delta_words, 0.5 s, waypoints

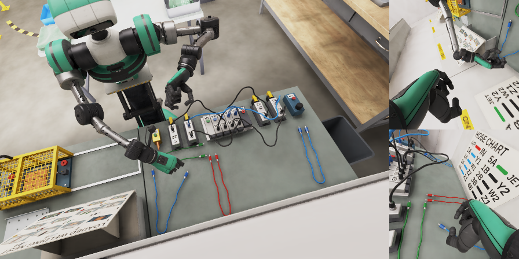R -172 822 251, 5 99 14, 93 0 -36, 11, tips 18 28 106, 18 65 108, 7 43 74, -10 40 66, -21 39 59. L -95 556 372, 32 26 -91, 94 0 33, 11, tips 17 -28 106, 17 -66 108, 6 -43 74, -10 -40 65, -21 -40 59. Base. Camera 992, -8 89 45, 100 9 0

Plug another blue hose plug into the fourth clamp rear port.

R down 103 tipaway 0 open 1t501500500i500500500m500500500r500501500l500500500 L right 1 down 1 tipaway 0 open 1t500500500i500499500m500500500r500499500l500500500 B500500500
